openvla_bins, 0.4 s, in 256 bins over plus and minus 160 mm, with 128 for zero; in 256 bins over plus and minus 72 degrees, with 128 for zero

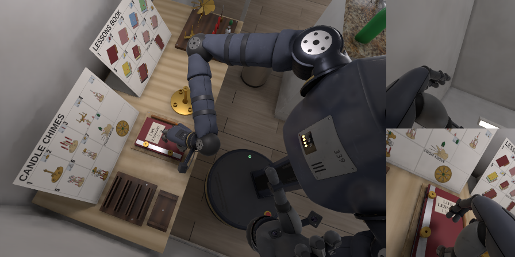R -74 61 828, -14 33 93, -80 -59 9, 52, tips 15 14 124, 24 80 126, 6 81 125, -10 39 65, -21 39 58. L 128 94 270, -26 -87 -43, -15 -40 90, 96, tips 15 12 123, 21 -106 124, 4 -106 125, -13 -107 122, -28 -104 102. Camera 898, 6 -37 -93

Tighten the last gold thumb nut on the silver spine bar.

139 109 116 133 112 107 139 128 128 128 128 128 128 128 128 128 128 128 128 128 128 129 128 128 128 128 128 128 255 128 128 128 128 128 128 128 128 128 128 128 128 128 128 128
